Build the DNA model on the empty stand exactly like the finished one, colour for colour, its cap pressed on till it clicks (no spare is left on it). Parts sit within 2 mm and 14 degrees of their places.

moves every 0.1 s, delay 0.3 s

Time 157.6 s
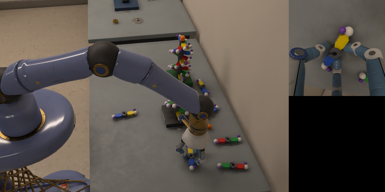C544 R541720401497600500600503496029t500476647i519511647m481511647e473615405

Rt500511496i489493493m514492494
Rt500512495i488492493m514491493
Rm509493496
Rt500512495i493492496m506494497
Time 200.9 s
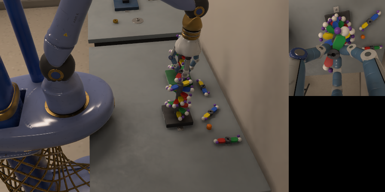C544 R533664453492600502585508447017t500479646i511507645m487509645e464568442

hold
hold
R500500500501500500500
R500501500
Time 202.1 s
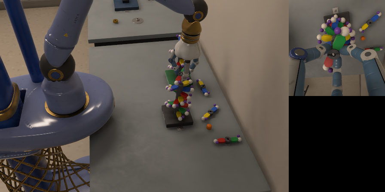C544 R533667453493600503585508447017t500479646i511507645m487509645e465568441

hold
R500502500
R500505500
R500508500
R500509500
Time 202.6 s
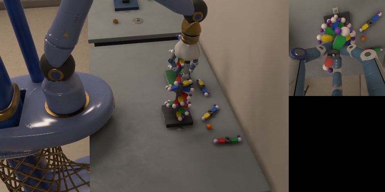C544 R533667453493600503585508447017t500479646i511507645m487509645e465568441

R500509500
R500508500
R500506500
R500505500
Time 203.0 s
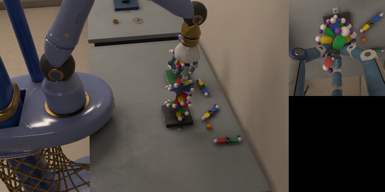C544 R533670453493600503585508447017t500479646i511507645m487509645e467569442

R500504500
R500503500
hold
hold
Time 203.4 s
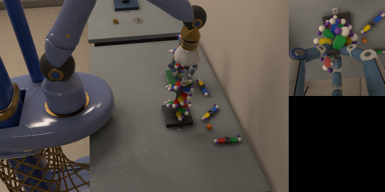C544 R533673453493600503585508447017t500479646i511507645m487509645e468569442

hold
Rt500506498i502499500m502494498
Rt500504499i503500501m500496499
Rt500503499m499497500
Rt500503499m499498500
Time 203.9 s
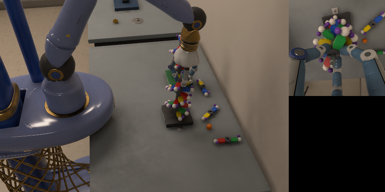C544 R533674453493600503585508447017t500479646i511507645m487509645e468570442

Rt500501500i500499500m500499500
Rt500500499i500500499m500500499
Rt500499500m499500500
Rt500498500i502501500m498501500
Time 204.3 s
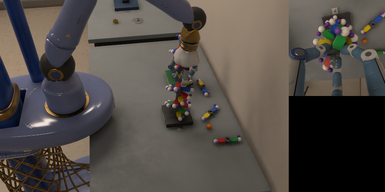C544 R533674453493600503585508447020t500478646i513508646m486509645e468570442

Rt500498500i503501500m498501500
Rt500494500i507504501m493503501
Rt500494500i511506501m490504501
Rt500497500i510505501
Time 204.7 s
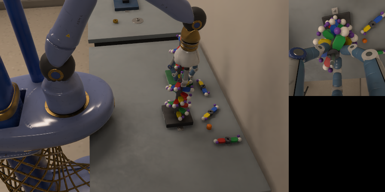C544 R533674453493600503585508447022t500476647i513508645m485510645e468570442

Rt500499500i507503501
hold
Rm498501500
hold
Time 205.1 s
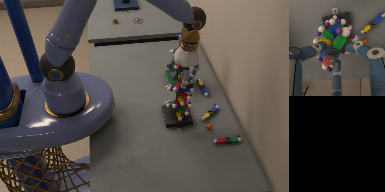C544 R533674453493600503585508447040t500470647i523514646m476514646e468570442

hold
R500495499
R501490499
R503485500
R506484503
R515488509499501500500
